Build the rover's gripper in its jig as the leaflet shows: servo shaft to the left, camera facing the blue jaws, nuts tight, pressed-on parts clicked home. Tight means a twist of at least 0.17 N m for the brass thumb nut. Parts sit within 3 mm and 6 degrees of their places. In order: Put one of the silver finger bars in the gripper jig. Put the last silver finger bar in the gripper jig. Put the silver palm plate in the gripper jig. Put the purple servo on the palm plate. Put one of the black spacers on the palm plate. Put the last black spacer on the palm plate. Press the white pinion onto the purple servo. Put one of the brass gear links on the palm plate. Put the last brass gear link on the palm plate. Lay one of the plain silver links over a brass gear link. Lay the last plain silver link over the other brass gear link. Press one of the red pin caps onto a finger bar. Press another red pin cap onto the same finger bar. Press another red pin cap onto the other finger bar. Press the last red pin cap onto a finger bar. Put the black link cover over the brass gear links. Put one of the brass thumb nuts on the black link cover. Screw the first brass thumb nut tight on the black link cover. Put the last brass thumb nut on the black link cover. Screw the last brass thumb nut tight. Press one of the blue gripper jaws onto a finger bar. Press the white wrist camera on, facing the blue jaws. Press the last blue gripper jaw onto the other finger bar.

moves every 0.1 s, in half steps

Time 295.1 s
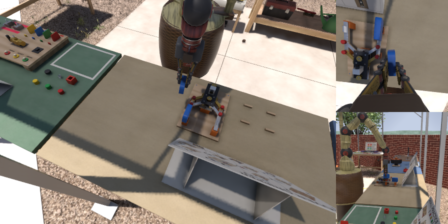C557 R521629374498600501402498519019e530474433

R597494399499514496500
R594500398499514496500
R592506399497514497500
R591514401497514497500
R584520405498514499500
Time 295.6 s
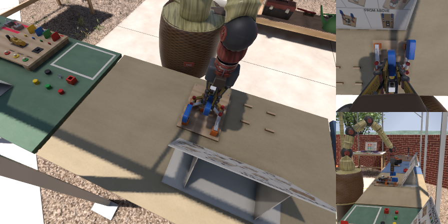C557 R548630346499600501405499532019e541482417

R570522420498512499500
R551522441497508497500
R528522468497506497500
R509518487
R499514498
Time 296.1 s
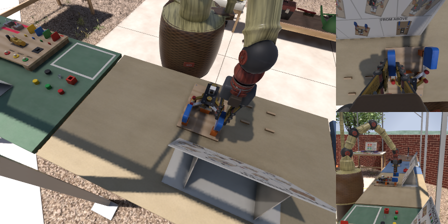C557 R557636334500600500407500538019e547490407

R498508501
R499506502
hold
R499500502
hold
hold
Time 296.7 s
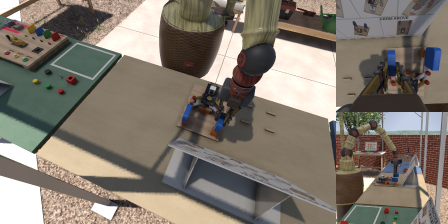C557 R557638334500600500407500538019e547491406

hold
hold
hold
R494496502
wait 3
R499500502
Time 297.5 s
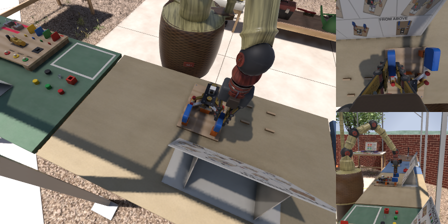C557 R557638334500600500407500538019e547491406

R499502504
R499506504
R499506502
R497508503
R497508503
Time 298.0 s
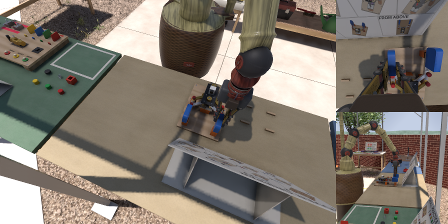C557 R557641335500600500407500538019e547492405

hold
hold
hold
hold
hold
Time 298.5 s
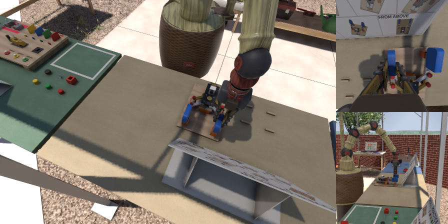C557 R557641335500600500407500538019e547493404

R498498501
R498506501
R499516502
R499518502
R499514502
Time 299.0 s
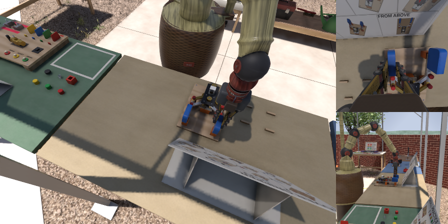C557 R557643335500600500407500538019e547494403

R497518503
R497520503
hold
hold
R497512503
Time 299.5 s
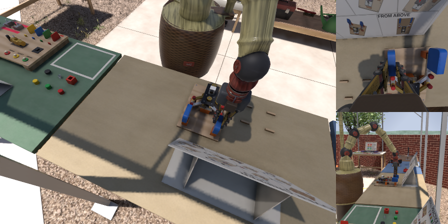C557 R557643334500600501407500538019e547495402

R497502503
R497494505
R497490505
R497488505
hold
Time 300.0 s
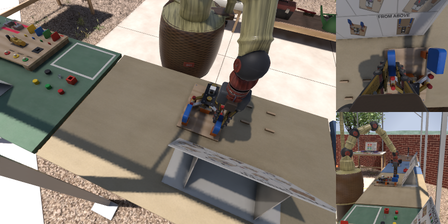C557 R557643335500600499407500538019e547494404

hold
hold
R499500502
R499504502502500501510
R499504502502500501507
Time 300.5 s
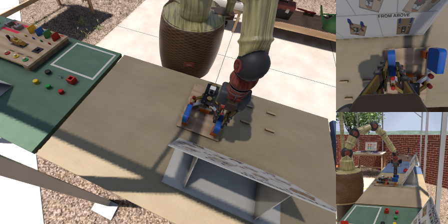C557 R557643335500600500407500538019e547494403

hold
R497498503
hold
hold
hold
hold
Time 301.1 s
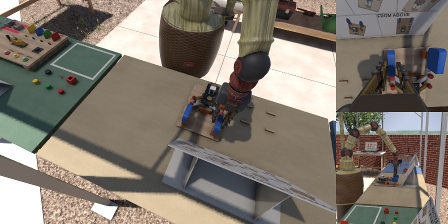C557 R557643335499600501407499538026e547494403

R499468502
R499436502
R498400501
R497388503
R498392501
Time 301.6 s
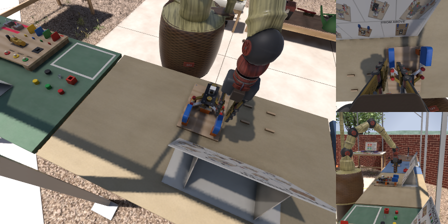C557 R557627335499600500407500538026e546485411

R499416502
R498452501
hold
hold
hold
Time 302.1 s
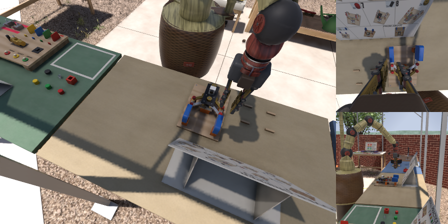C557 R557616335499600500407499538026e545481416

hold
hold
hold
R499496502
hold
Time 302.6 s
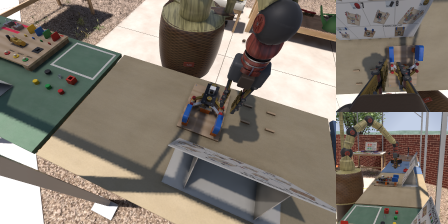C557 R557616335499600500407499538026e545481416

hold
hold
hold
hold
hold
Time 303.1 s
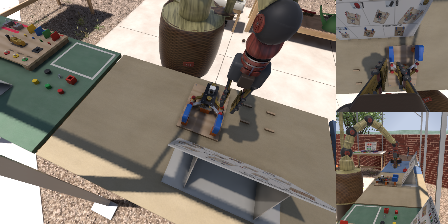C557 R557616335499600500407499538026e545481416

done
